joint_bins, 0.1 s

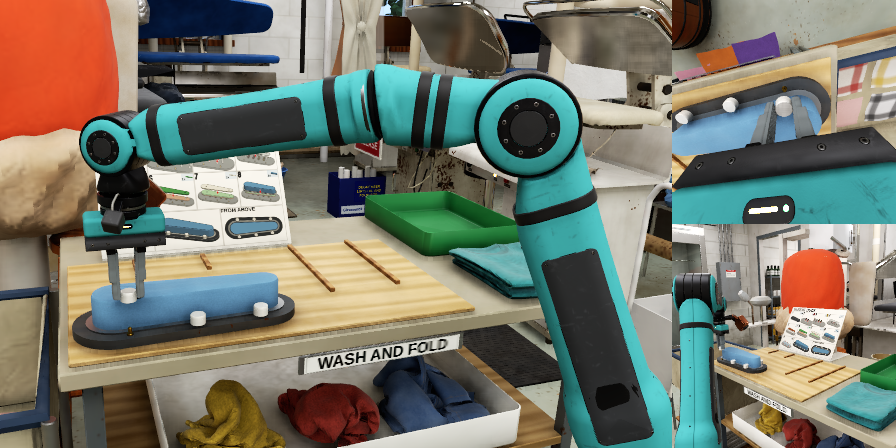R joints -25 17 85 0 78 56, 754 329 102, 0 -1 -100, 50 86 0, 23. Base. Camera -37 863 490, 58 -76 -29, -79 -61 4

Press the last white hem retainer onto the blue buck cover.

128 129 130 128 125 128 35 128 128 128
